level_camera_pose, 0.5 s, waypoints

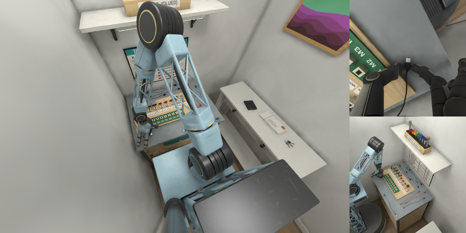R -209 870 400, 3 100 -1, -30 0 -96, 18, tips 0 -22 175, 30 123 158, 0 19 178, -30 123 159. Base. Camera 899, 0 84 54, 100 0 0
R448717350503600499470500404018t500500500i500500500m500500500r500500500 B500500500

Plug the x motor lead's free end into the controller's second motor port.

R448719350503600499470500404015t500502500i500502498m500498500r500502498
